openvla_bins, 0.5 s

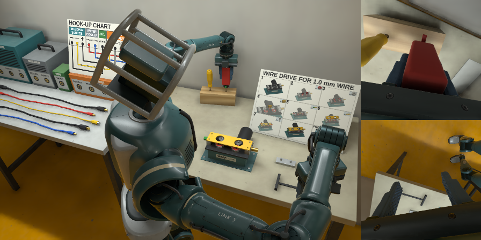R 369 206 873, 8 77 63, -98 17 -8, 69. L 237 -226 1632, 8 77 63, 96 10 -24, 42. Base. Camera 1045, -8 -77 -63

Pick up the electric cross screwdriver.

128 128 128 128 128 128 161 124 94 99 128 128 128 58 128 128 128
